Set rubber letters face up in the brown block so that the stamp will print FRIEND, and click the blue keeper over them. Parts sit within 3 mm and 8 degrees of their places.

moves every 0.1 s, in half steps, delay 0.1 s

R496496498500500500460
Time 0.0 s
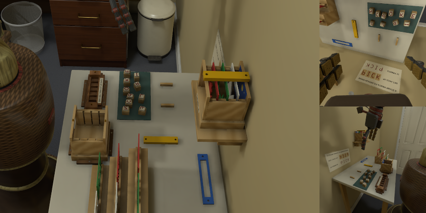C548 R484713526541586470493536593132e384594500

R498496495502504501460
R500498489506512500460
R504498484511522500500
R506498481513532501460
R506502474516540502460
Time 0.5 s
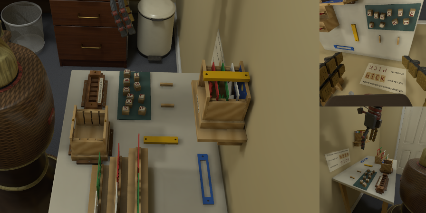C548 R485713523535589470508529595115e385594501

R508506471519546501460
R509506469519550501460
R509508467519552501460
R509512467520554500460
R509514467520554500460
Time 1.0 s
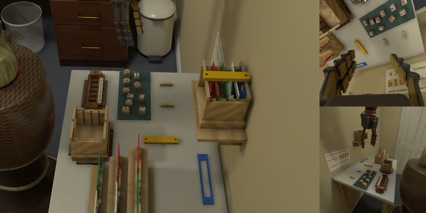C548 R488715516522594473547514587074e391594502

R509516469519554501463
R509520469519554501500
R509524467517554501500
R509524467515556500500
R509526469515556500500
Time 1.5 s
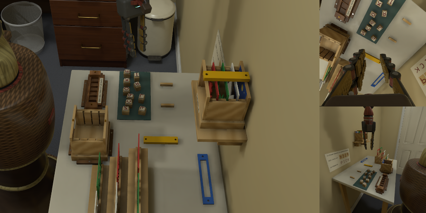C548 R492722507508598483588501548032e401597501

R510530470517556501500
R510532470515556500500
R510534470514554502500
R507530473513548501500
R506526476511540500500
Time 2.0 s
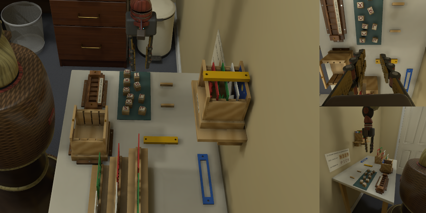C548 R495732500500600496600500499032e411600497

R503520482507530499500
R501514487504522500500
R500508494503512499500
R500500496502504501500
hold
